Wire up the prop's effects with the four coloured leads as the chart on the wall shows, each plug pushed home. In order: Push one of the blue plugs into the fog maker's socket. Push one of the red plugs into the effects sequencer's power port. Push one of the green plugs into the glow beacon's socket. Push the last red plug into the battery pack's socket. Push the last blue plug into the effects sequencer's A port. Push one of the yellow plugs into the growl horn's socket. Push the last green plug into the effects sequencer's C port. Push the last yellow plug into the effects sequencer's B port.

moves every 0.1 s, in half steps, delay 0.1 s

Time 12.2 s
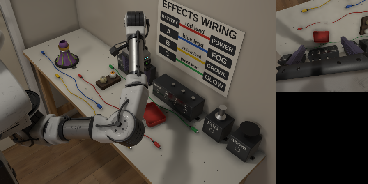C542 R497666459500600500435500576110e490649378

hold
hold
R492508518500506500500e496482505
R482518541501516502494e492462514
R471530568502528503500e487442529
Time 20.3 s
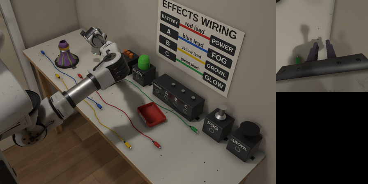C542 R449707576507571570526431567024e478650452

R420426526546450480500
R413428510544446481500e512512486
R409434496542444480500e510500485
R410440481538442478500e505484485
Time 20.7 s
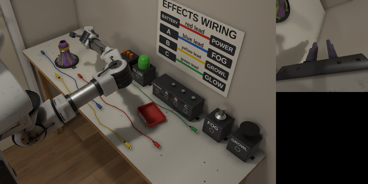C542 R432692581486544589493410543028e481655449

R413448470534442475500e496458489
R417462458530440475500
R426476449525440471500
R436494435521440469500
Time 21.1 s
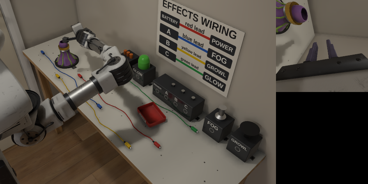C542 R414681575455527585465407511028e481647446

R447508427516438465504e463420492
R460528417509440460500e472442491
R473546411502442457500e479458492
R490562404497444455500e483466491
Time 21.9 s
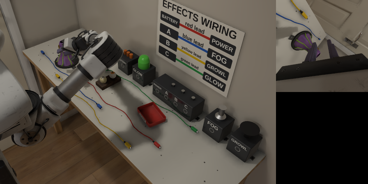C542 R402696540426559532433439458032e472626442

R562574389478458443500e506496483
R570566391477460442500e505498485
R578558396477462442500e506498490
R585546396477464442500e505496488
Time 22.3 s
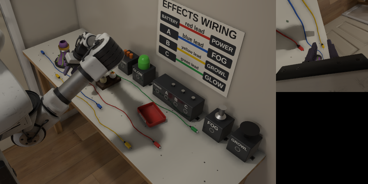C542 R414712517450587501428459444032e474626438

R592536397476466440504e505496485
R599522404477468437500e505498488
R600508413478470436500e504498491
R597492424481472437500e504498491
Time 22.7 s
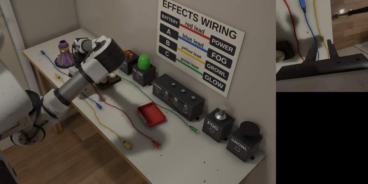C542 R432719495493597479431480430032e476625435

R590484435483474440500e503502494
R565494457490482455500e509514499
R540508477495490473500e515526505
R518510492497496488500e511522507
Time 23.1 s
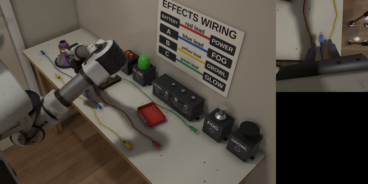C542 R450718482535589471440498420036e477626433

R505506497498500497503
hold
R498500501500500500500
hold
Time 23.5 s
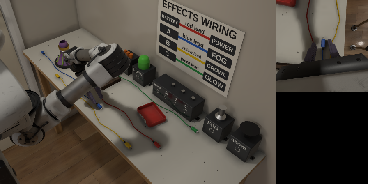C542 R453719481540587471441500419036e479629434

R500500500500500500495
hold
hold
R499518498500500500487e512524505
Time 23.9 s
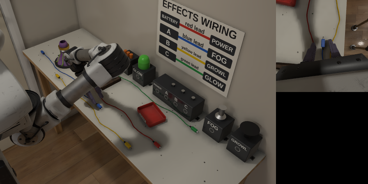C542 R452719481540587471441500419036e479629434

R499536498
R501542497e500514516
R502534499e484486516
R501522502e481482516
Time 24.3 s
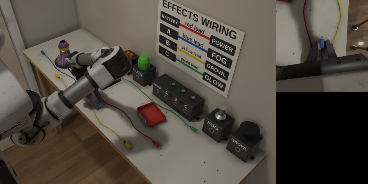C542 R453726481540587470441500419026e480633436

R501514502500500500474e486486511
hold
hold
hold
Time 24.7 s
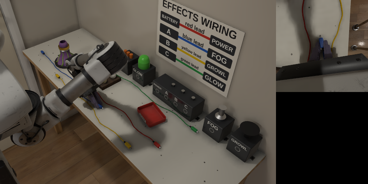C542 R453728481541586470441500419012e477630438

R500500500
R499486498e510508489
R499468498e517510478
R499456498e521514476
R500458500e518514480
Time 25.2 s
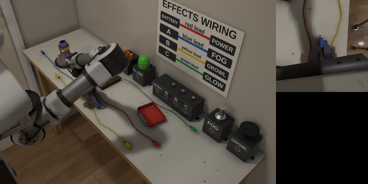C542 R452725481540587471441500419012e479631436

R500474500e510512489
hold
hold
hold
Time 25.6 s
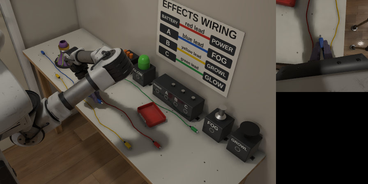C542 R452719481540587470441500419012e481633433

R522496489500494500500e516512476
R545494478500488500500e531522447
R574494463500480500500e544536413
R594492454500472500500e543534384
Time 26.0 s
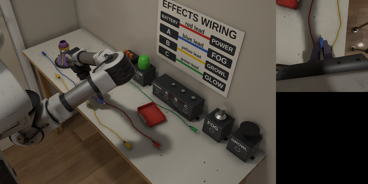C542 R457718478541587472445500417012e484635428

R608494447500466500500e528516367
R613498447501462497500e514508362
R615500446501460497500e508530353
R615500446500458500500e496534349
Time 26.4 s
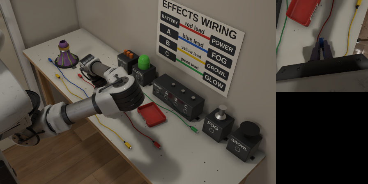C542 R478717468547587483465500406012e490640402

R613498447500456500500
R609496449499456498500
R609498449501456497500
R611500448500456500500
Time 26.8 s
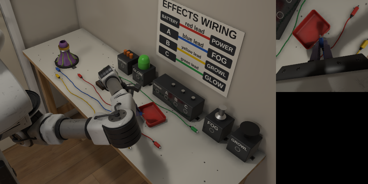C542 R502717457550587497495500400012e487645372

R612502445500456500500
R610502446502456499500
R610502446502458499500
R613502447500460500500
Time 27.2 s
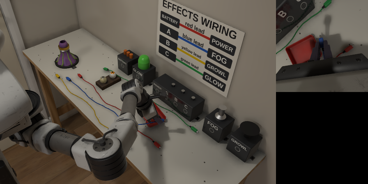C542 R525717446548587513526500404012e478650352

R612502450500460500500
R612502450500462500500
R609502449502466499500
R602502453501470497500
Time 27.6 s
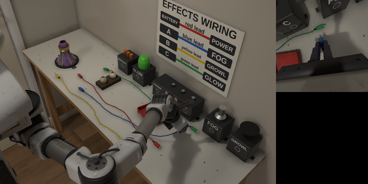C542 R548718435542587526552500415012e475656345

R583504472499480498500
R559506493499488498500
R531504505
hold
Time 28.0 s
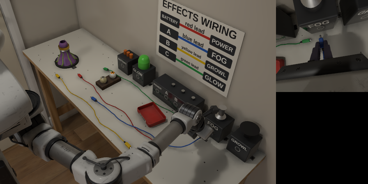C542 R566719429538587533565500424012e478663347

hold
hold
R508498505
R514496508
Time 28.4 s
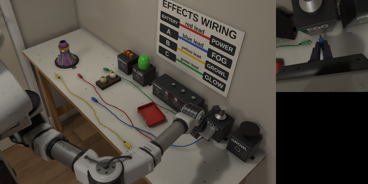C542 R567719429538586533565500424012e479664348

R516496511
R514496512
R513498513
R515498514
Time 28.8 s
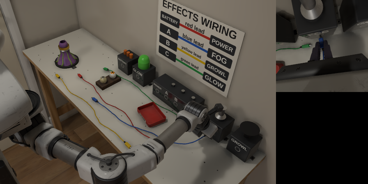C542 R570718431538587533565500424012e481664351

R515500514
R516500511
R512500509
R511500507
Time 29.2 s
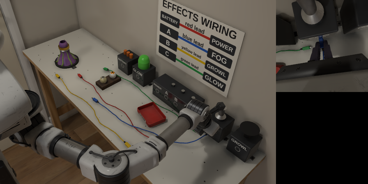C542 R571718432537587532565500424012e482664353

R504500502
R499500498
R498500497
hold
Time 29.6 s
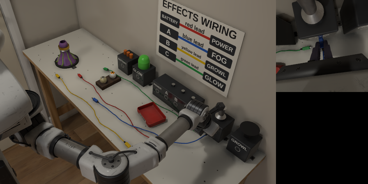C542 R571718432538587532565500424012e482664353

hold
R499500498500500500515
R499500498500500500512
hold
hold
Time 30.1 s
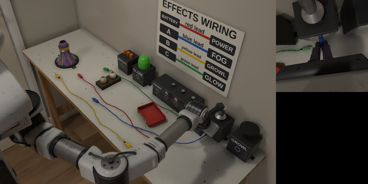C542 R571718432538586533565500424013e482664352

hold
hold
R494490497498502501500
R481474491
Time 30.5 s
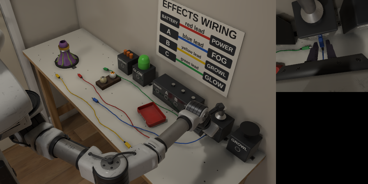C542 R571718432538586533565500424024e481664352

R462462483500516500500
R446462479500536500504
R436470482500550500503
R432484487501556502500
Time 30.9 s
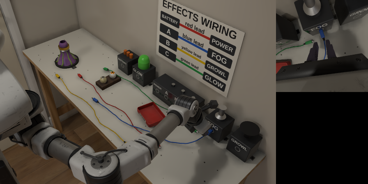C542 R562711429543587525551499414024e477657348

R432494491501560502500
R436500494500560500500
R439502494500560500500e502476515
R440504493501560502503e513506513
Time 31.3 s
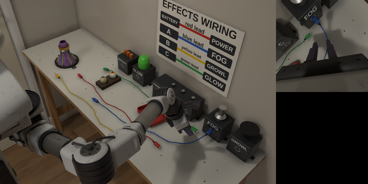C542 R548710427550586506512500401027e472645347

R441504495501560502504e521520516
R440502496500560500500e522506526
R438504497498560501503
R436512494498560501500
